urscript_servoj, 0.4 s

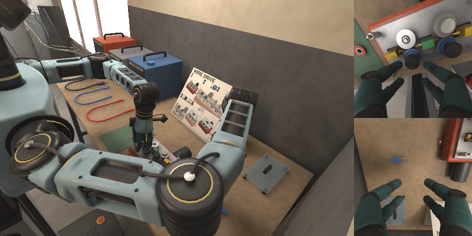R joints 107 64 -102 91 -83 93 114, 498 -364 1001, 0 1 -100, -3 100 1, 40, tips 19 -28 131, 19 28 131, -19 28 131, -19 -28 131. L joints 90 -1 -90 90 -83 92 -19, 345 -92 947, -13 4 -99, -33 -94 0, 36, tips 18 26 131, 19 -27 131, -19 -26 131, -19 25 131. Torso joints 681. Base. Camera 92 -562 1456, 55 60 -58, 76 -65 6
servoj([1.8624, 1.1193, -1.7848, 1.5818, -1.4409, 1.6169, 1.9910]) # right
rq_move(163) # right
set_thumb([0.019, -0.028, 0.131]) # right
set_index([0.019, 0.028, 0.131]) # right
set_middle([-0.019, 0.028, 0.131]) # right
set_ring([-0.019, -0.028, 0.131]) # right
servoj([1.5659, -0.0132, -1.5749, 1.5649, -1.4493, 1.6080, -0.3254]) # left
rq_move(172) # left
set_thumb([0.018, 0.026, 0.131]) # left
set_index([0.019, -0.027, 0.131]) # left
set_middle([-0.019, -0.026, 0.131]) # left
set_ring([-0.019, 0.025, 0.131]) # left
set_torso([0.681])
set_base([0.000, 0.000, 0.0000])

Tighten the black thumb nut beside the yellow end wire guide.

servoj([1.8636, 1.1186, -1.7842, 1.5811, -1.4404, 1.6186, 1.9909]) # right
set_index([0.019, 0.029, 0.131]) # right
servoj([1.5671, 0.0110, -1.5730, 1.5914, -1.4518, 1.5124, 0.4214]) # left
set_thumb([0.018, 0.027, 0.131]) # left
set_index([0.019, -0.026, 0.131]) # left
set_middle([-0.019, -0.025, 0.131]) # left
set_base([0.000, 0.000, 0.0001])
